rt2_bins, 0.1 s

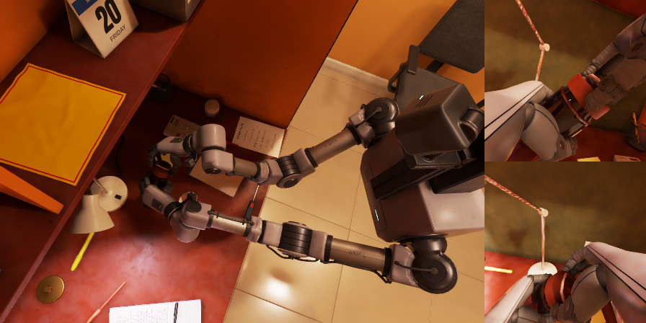R 717 -147 234, 30 35 -89, 81 -58 4, 53, tips 14 15 124, 24 82 125, 5 83 126, -13 77 122, -34 77 109. L 743 -149 158, 4 -86 -51, -94 13 -31, 24, tips 14 -23 123, 22 -64 123, 5 -60 122, -13 -66 120, -35 -81 109. Base. Camera 616 215 1125, -16 -39 -91, -99 8 14

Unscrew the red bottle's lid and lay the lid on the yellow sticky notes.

0 127 127 128 115 116 162 156 128 128 128 128 128 128 128 127 127 128 124 127 128 128 128 128 128 128 128 128 128 232 128 128 128 128 128 128 128 128 128 128 130 127 128 128 128 128 128 128
